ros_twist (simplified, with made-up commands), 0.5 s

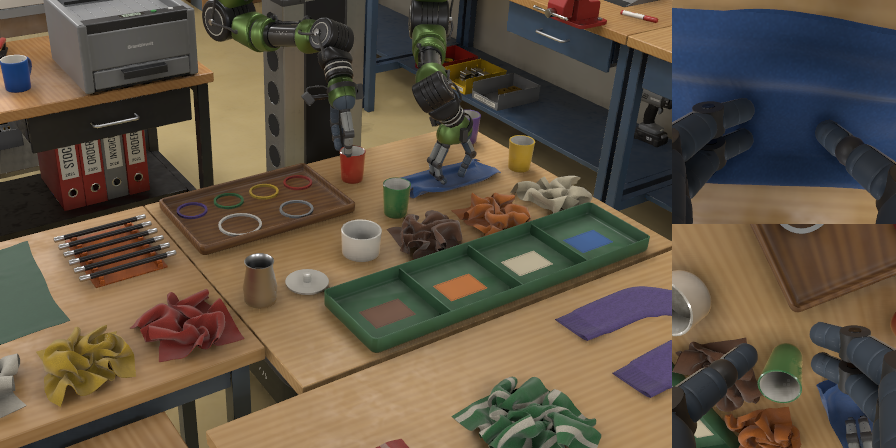R 360 -201 162, 17 0 -99, -92 35 -16, 36, tips 0 -27 145, 12 26 147, -12 26 146. L 361 101 17, 0 0 -100, 4 100 0, 42, tips 0 30 145, 12 -28 146, -12 -28 146. Base. Camera 1860 -1159 1003, -73 46 -50, 52 85 1

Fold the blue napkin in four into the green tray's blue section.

right_twist: {linear: {x: 0.000, y: 0.000, z: 0.000}, angular: {x: 0.00, y: 0.00, z: 0.00}}
right_gripper: {position: 0.036}
right_thumb: {thumb_x: 0.000, thumb_y: 0.000, thumb_z: 0.000}
right_index: {index_x: 0.000, index_y: 0.000, index_z: 0.000}
right_middle: {middle_x: 0.000, middle_y: 0.000, middle_z: 0.000}
left_twist: {linear: {x: 0.001, y: -0.001, z: 0.004}, angular: {x: 0.00, y: 0.00, z: 0.00}}
left_gripper: {position: 0.027}
left_thumb: {thumb_x: 0.000, thumb_y: -0.013, thumb_z: -0.001}
left_index: {index_x: 0.000, index_y: 0.010, index_z: -0.001}
left_middle: {middle_x: 0.000, middle_y: 0.012, middle_z: -0.002}
cmd_vel: {linear: {x: 0.000, y: 0.000}, angular: {z: 0.000}}
